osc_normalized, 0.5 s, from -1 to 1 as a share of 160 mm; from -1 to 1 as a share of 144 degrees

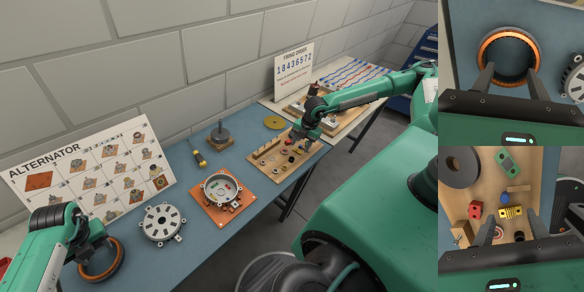R 429 -318 42, 0 1 -100, -99 -17 0, 55. L 472 540 62, 0 0 -100, 7 -100 0, 56. Base. Camera 112 369 700, 57 -41 -71, -58 -82 1

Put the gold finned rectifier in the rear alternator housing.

[0.005, -0.004, -0.120, 0.000, 0.000, 0.000, 0.01, 0.000, 0.000, 0.000, 0.000, 0.000, 0.000, -0.02, 0.000, 0.000, 0.000]
